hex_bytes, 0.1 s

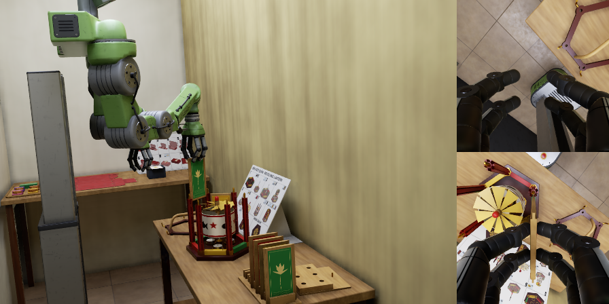R -150 275 1800, 0 100 0, -80 0 59, 1, tips 18 -7 146, 18 10 146, -18 9 146, -18 -9 146. L -432 355 2121, 0 100 -1, 89 0 -46, 30, tips 18 23 147, 18 -23 147, -18 -23 147, -18 23 147. Base. Camera 642, -1 14 99, 100 6 0

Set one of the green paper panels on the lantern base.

7FF7F9852800800800FFF8007E681480081B80E80081D8188007DE80E800800800800800800C2F800800800800800800800800800800800800800800800
